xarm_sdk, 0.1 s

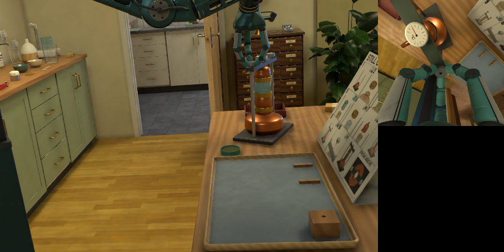R 634 -150 261, 0 0 -100, -48 -88 0, 20, tips 0 -19 152, 16 9 153, -15 9 152. Base. Camera -168 -1184 484, 46 83 -30, 86 -51 -9
arm.set_servo_cartesian([633.7, -150.3, 260.5, -179.9, 0.2, -28.9])
arm.set_gripper_position(114)
arm.move_thumb(0.0, -18.9, 151.7)
arm.move_index(16.0, 9.3, 152.5)
arm.move_middle(-14.9, 8.6, 152.1)
base.move(0.0, 0.0, 0.0)

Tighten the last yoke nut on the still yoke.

arm.set_servo_cartesian([633.9, -149.4, 260.4, -180.2, 0.0, -47.5])
arm.set_gripper_position(29)
arm.move_thumb(0.0, -8.5, 146.4)
arm.move_index(-1.8, -0.6, 142.7)
arm.move_middle(0.9, -0.3, 143.2)
